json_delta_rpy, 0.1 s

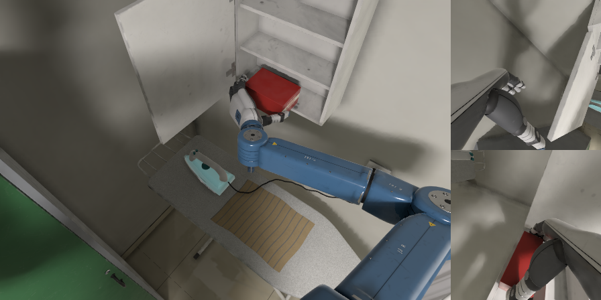R 829 -385 1398, 66 -69 -30, 73 69 0, 136, tips 23 -20 172, 30 156 172, 6 154 175, -17 154 171, -40 148 145. L 820 -42 1883, -14 21 -97, -97 -20 10, 136, tips 21 15 175, 30 -148 177, 6 -149 178, -18 -150 173, -40 -147 146. Camera 112 -215 2165, 57 -2 -82, -10 -99 -4

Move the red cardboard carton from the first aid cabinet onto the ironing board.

{"right": {"position": {"x": -6.4, "y": 6.3, "z": 0.1}, "thumb": {"thumb_x": -0.9, "thumb_y": -1.1, "thumb_z": -0.3}}}
